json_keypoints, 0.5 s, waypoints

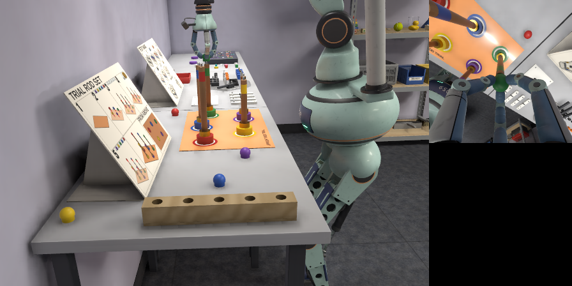R 419 -138 240, 0 0 -100, 17 -98 0, 22, tips 0 -18 145, 16 9 146, -17 10 146. Base. Camera 391 1320 433, 1 -94 -35, -100 1 -4
{"arm": {"points": [420.0, -138.4, 359.9, 415.9, -117.3, 240.0, 423.1, -158.6, 239.8], "thumb": [0.0, -18.3, 145.2], "index": [16.4, 9.2, 145.6], "middle": [-17.3, 9.6, 145.7]}, "base": [0.0, 0.0, 0.000]}

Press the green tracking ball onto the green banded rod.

{"arm": {"points": [419.8, -137.6, 342.2, 416.3, -124.2, 222.3, 421.0, -151.0, 222.2], "thumb": [0.0, 4.7, 131.5], "index": [-13.0, -6.4, 123.4], "middle": [13.0, -7.4, 122.8]}, "base": [-0.2, 0.1, 0.000]}
